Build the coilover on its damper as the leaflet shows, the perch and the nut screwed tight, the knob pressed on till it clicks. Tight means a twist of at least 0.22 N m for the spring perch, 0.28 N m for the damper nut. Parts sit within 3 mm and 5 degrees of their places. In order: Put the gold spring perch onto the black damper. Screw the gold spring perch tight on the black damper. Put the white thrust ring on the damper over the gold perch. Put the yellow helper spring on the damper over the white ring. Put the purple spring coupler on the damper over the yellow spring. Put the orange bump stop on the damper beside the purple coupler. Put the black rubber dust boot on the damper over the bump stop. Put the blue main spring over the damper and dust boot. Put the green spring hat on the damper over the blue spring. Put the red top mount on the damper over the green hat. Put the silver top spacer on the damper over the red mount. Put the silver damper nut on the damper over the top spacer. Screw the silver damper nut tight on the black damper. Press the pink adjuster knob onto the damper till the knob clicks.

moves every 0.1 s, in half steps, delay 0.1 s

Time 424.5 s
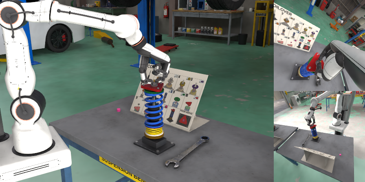C516 R515586570500600500592500539004t523549654i525583657m509564589r485561580l469559573e386508539

R497500496500530500500
R498500495500530500500
R498500495499520502500
R498500495497508501500
hold
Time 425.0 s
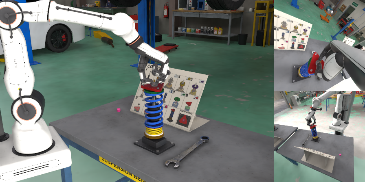C516 R515586570499600501599500517004t523549654i526583657m509564589r485561580l469559573e383508538

hold
Rt505521489i504479487l500501500
Rt502510496i502490495l500501500
Rt499500500i499500500l500499500
Rt498498500i498501500l501499500
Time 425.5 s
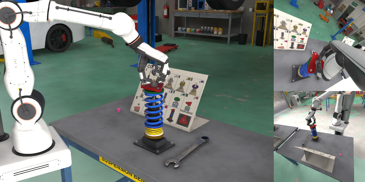C516 R515586570500600500599500517003t524549654i527583657m509564589r485561580l468560573e383508538

Rt499497500i499502500
R498502499t499497500i499502500
Rt500496500i499504500
Rt501494500i499509499m500498507r501497504l501498505
Rt501496500i499507499m500499508r501496506l500498504
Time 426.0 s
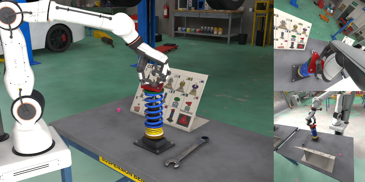C516 R515586569499600500599501516010t522544654i525587657m509564590r485561580l469559573e383508538

Rt501498500i499503499m500500509r500498508l501498508
Rm500500508r500499505
Ri500499500m500499507r500500503l501499505
Rr500500503
R501498498500490500500m500500502r500500503l500500502
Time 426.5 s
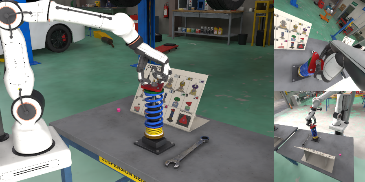C516 R515586570499600500599501516015t524541654i524592656m509562604r486557589l470556582e383508538

R501498498500474500500r500500503l500500502
R500500500500464500500m500500501r500500503
R500500500503462499500
R500500500503462499500t501500500
R498500499502462501500
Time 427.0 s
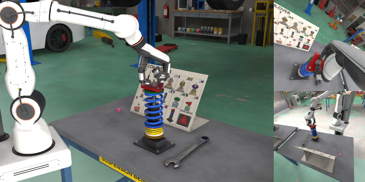C516 R515586570500600500591500542015t524541654i524592656m509561605r486557594l469555585e385508539

R498500499500474500500
R500498500502488501500
R498498499502498501500
hold
hold
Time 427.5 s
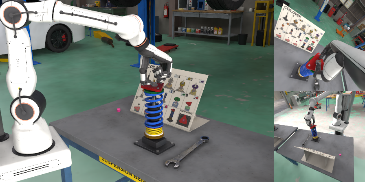C516 R515586570500600500583500556015t525541654i524592656m509561605r486557594l469555585e389508539

R500500500500516500500
R500500500500536500500
R498498499500538500500
hold
R500498500
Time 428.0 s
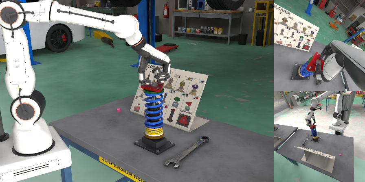C516 R515586570499600501593500537015t525541654i524592656m509561605r486557594l469555585e386508539

R500500500498500499500
hold
hold
Rt500505500i501495500
hold
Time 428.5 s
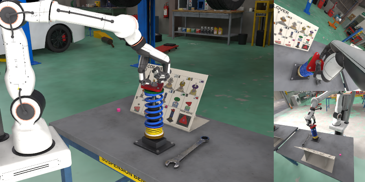C516 R515586570500600500593500537015t525541654i524592656m509561605r486557594l469555585e385508539

Ri501495500
Rt500502500i500495500
Rt500502500i500495500
Rt500502500i500495500
Rt500503500i500499500
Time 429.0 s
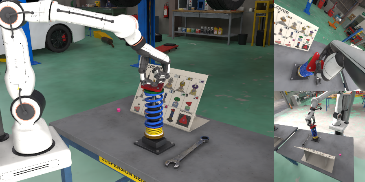C516 R515586570500600500593500537005t525547655i525584657m509561605r486557594l469555585e385508539

Rt500506497i501493496m500500499r500500498l501500499
Rt501514493i503485491m500500496r500500496l501501496
Rt503522488i505478486m500500495r500500496
Ri505479488m500500495r500500496l501501496
Rt503523488i505477487m500500495r500500496l501501497
Rm500500496r500500496l501501497
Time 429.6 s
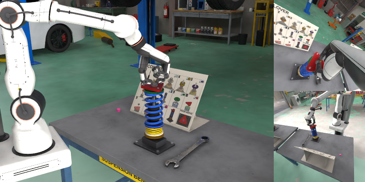C516 R515586570500600500593500537003t525548654i525583656m509562599r486557588l470557580e385508539

Rm500500496r500501496l500501497
Rm500500496r499501496l500500497
R498500499500506500500m500500496r499501496l500501497
R498500499500518500500m500501496r499501497l500501497
R496500498500526500500
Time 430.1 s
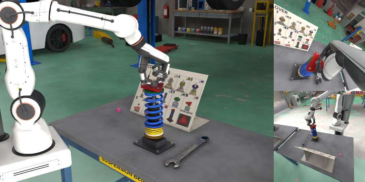C516 R515586570499600500594501534003t524548655i526582656m509562592r486558582l469558575e385508539

R496500498500528500500m500502498r500502498l500501498
R496500498500530500500
R497500496500530500500
R497500496500530500500r499502499
R497500496498530499500
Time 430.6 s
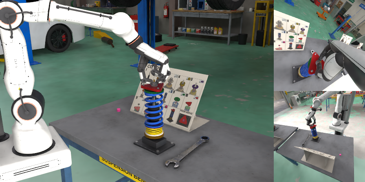C516 R515586570499600501600501508004t521548655i525583657m509564589r486560580l469560572e383508538

R497500496498532499500
R497500496500532500500
R497500496499526502500
R498500495499514502500t508523487
hold
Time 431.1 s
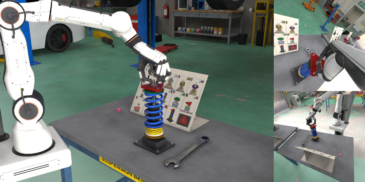C516 R515586570500600500599500483004t520548655i525583657m509564589r485561579l469560572e384508538

hold
Rt505514494i502487494
Rt500501500i500499500
Rt500499500i500501500
Rt500498500i500502500
Rt500497500i500502500
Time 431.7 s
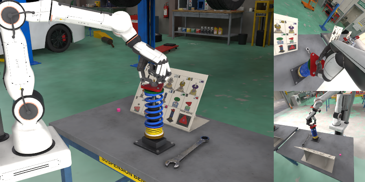C516 R515586570500600500598500482005t520547655i525583657m509564589r485561579l469560572e384508538

R498500499t500497500i500503500
Rt501494500i499508500m500499505r500499502l500499502
Rt503496500i499507499m500498510r500497509l501497507
Rm500498511r500498506l501498505
Rt502500500m499500508r501496506l501498506
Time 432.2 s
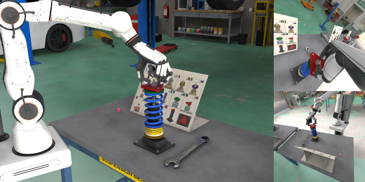C516 R515586569499600500598501482014t522541655i524592656m509562597r485558585l469557577e384508538

Rm499500505r501498505l500500504
Rt501500500m500500503r500498504l500500504
Ri500499500m500500502r500500503
Rr500501502l501500502
R500500500500492500500m500500501r500501502l501499501
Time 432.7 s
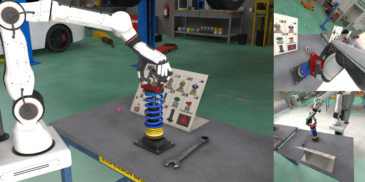C516 R515586569499600500598501482015t524541655i524592656m509562604r486556592l469557583e384508538

R500500500500476500500l501499501
R501498498501464498500l500499501
R501498498501458498500
R501498498501466498500
R501498498501482498500
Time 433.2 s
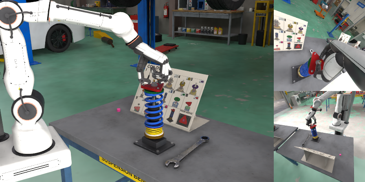C516 R515587570500600500600500509015t524541655i524592656m509561605r486557593l469555584e383508538

hold
hold
Rt500502500i500498500
Rt500505500i500495500
hold
Ri500495500
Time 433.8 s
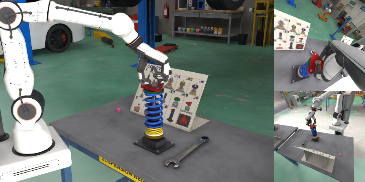C516 R515586569500600500599500513011t524543655i525590657m509561605r486557593l469555585e383508538

Rt500502500i500495500
Rt500502500i501495500
Rt500498500i501495500
Rt500497500i501495500
Rt500503498i500497498
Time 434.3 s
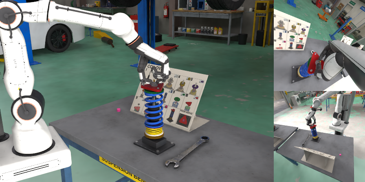C516 R515586569501600500599500513006t524545655i526583657m509561605r486557593l469555585e383508538

Rt502514495i502489493m500500497r500501497l501501497
Rt503522490i504482488m500500495r500500496l501501496
Rt503523489i504479487r500500496
Rt503524488i502478487m500500495r500500496l501501496
Ri499478487m500500496r500500496
Rm500500496r500501496l500501497
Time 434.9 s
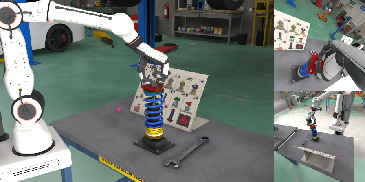C516 R515586570500600500599500513003t523547655i527582656m509561599r486557588l470557580e383508538

Rt505525487m500500496r500501496l500501497
Rm500500496r499501496l500501497
R498502499499502502500m500500496r499501496l500501497
R498502499499512502500m500501497l500501497
R496502498500522500500i504478488m500501497r500502498
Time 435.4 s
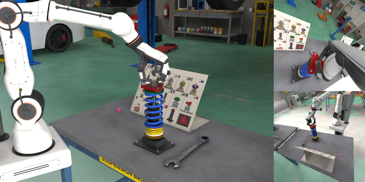C516 R515586570500600500599500513003t523547655i526582656m509562592r486558582l469559574e383508538

R496502498500528500500
R496504498500530500500m500502499r500502499
R498504499500532500500
R498504499500532500500
R497504496499530502500
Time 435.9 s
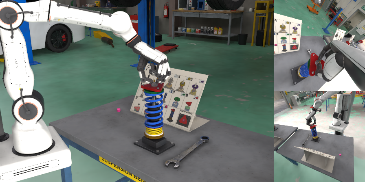C516 R515586570500600500599500488003t521548655i528582657m509564589r486560580l469559572e383508538

R497504496499530502500
R497504496499532502500t509524486r499501499
R496504495499532502500
R496504495499522502500
Rt512525486
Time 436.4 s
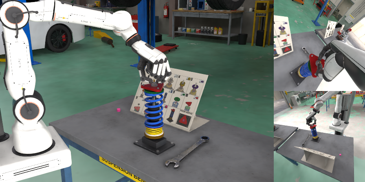C516 R515586570500600500593500462004t518548655i528582657m509564589r486561579l469559572e387508539

hold
hold
Rt507514493i500487493
Rt501501499i500499499
R497504494t500499500i500501500
Rt500498500i501501500
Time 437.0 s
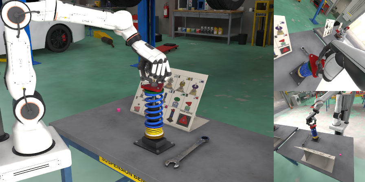C516 R515586570500600500591500460004t519548654i528583657m509564589r485561579l469559572e388508539

Rt499497501i500502500
Rt500497500i500503500
Rt502493500i499509500m500499505r500499502l500499502
Rt504495500i497507500m500499508r500497509l500499505
Rt504498500m500500508r500499507l501498505
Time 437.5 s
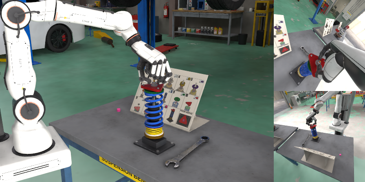C516 R515586569500600500591500459014t520542655i528590657m509563592r486560581l469559574e388508539

Rt503500500m500500508r500499504l501497508
Ri499500500m500499507r500500503
Rt501500500m500498506l501499505
Rr500500503
Rr500500503l501500502
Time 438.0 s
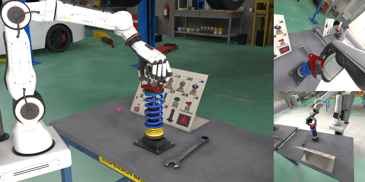C516 R515586569500600500591500459015t524541655i525592657m509562605r486558589l469555583e388508539

R498500499501490498500r500500503
R500500500500470500500
R498498499502452501500r500499502
R500498500502446501500
R501498498501458498500
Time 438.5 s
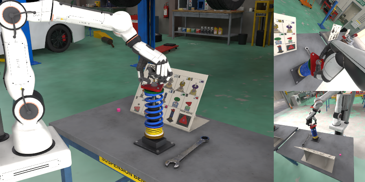C516 R515587570499600500598501483015t524541655i525592657m509561605r486557593l470555585e385508538

R501498498501478498500
R499496497
hold
hold
hold
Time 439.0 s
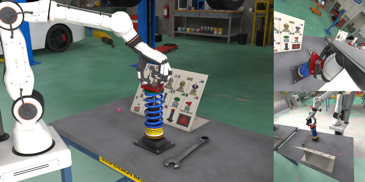C516 R515586570499600500600501497015t524541655i525592657m509561605r486557594l470555585e383508538

hold
R501500498
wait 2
R500498500
hold
Rt501502500i500497500
Rt501505500i500494500
hold
Rt500503500i501494500
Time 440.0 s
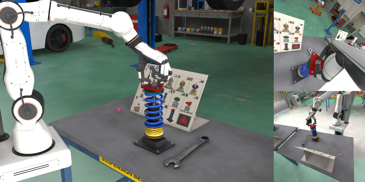C516 R515586570499600500600501497011t524543655i525589657m509561605r486557594l470555585e383508538

Rt500502500i501494500
Rt500502500i501494500
Rt500499500i500499499
Rt500506496i501492495m500500498r500500498l500500498
Rt502516492i503484490m500500496r500500496l501500496
Rt503523489i505478487m500500495r500500496
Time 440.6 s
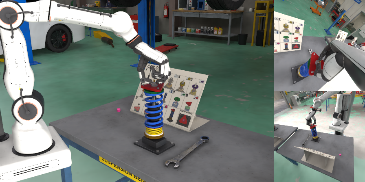C516 R515586570499600500600501497004t525547654i526582657m509561605r486557593l470555584e384508538

Rm500500495r500500496l501501496
Rt503523489i505476486m500500495r500500496l501501496
Rm500500496r500501496
Rm500500496r500501496l500501497
Rm500500496r500501496l500501497
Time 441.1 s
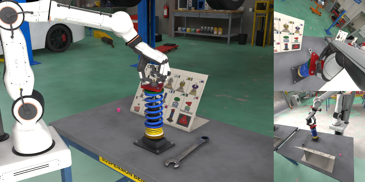C516 R515586570499600500600501497003t524548654i526582657m509562596r486557586l470556578e383508538

Rm500500496r500501496l500501497
R498502499500512500500m500501496l500501497
R498502499500524500500r499502498
R498502499500528500500m500502498r499502498l500501498
R498502499500530500500
